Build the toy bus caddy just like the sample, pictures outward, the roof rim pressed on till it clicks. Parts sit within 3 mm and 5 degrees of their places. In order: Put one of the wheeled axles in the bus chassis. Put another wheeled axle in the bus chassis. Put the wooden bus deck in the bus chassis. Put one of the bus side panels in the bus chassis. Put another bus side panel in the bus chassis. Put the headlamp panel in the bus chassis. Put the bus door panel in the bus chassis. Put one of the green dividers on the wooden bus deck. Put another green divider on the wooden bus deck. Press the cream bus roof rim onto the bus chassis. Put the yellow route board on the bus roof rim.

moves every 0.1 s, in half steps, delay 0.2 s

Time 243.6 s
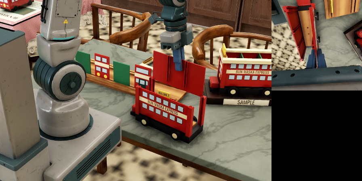C531 R533646523515598489561500579003e463535495

R500566500
R500568500
R500562500
R500550500
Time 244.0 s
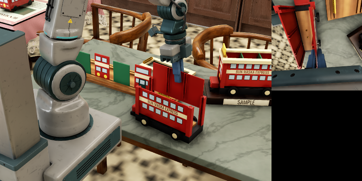C531 R533659523515598488561500579003e471538502

R498536500
R498524500
R498514500
hold
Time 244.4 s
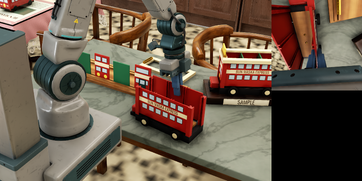C531 R533669523514598489561500579003e476541506

hold
R500500500500500500527
hold
hold
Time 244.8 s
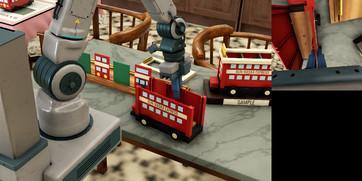C531 R533670523514598489561500579004e477541506

hold
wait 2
R500490500
R500470500
R498448502
